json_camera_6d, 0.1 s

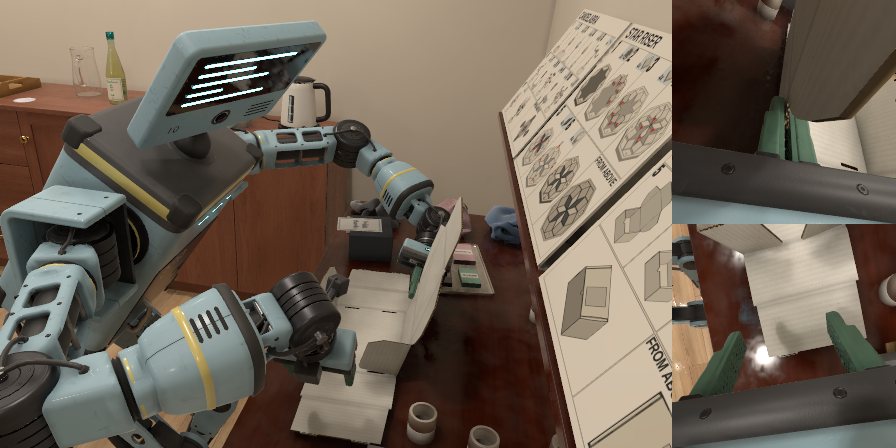R -22 224 806, 8 58 81, 97 13 -19, 77. L 167 145 1117, -31 68 -67, -93 -36 7, 2. Base. Camera 669, 4 -90 -43
{"right": {"position": [-0.022, 0.224, 0.806], "rotation": [0.209, -0.806, 0.554, 0.974, 0.125, -0.187], "gripper": 0.077}, "left": {"position": [0.167, 0.145, 1.117], "rotation": [0.190, -0.645, -0.740, -0.932, -0.355, 0.070], "gripper": 0.002}, "base": [0.000, 0.000, 0.000]}

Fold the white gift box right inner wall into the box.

{"right": {"position": [-0.048, 0.243, 0.778], "rotation": [0.213, -0.794, 0.569, 0.974, 0.128, -0.185], "gripper": 0.110}, "left": {"position": [0.167, 0.140, 1.114], "rotation": [0.204, -0.660, -0.724, -0.928, -0.365, 0.071], "gripper": 0.000}, "base": [0.000, 0.000, 0.000]}
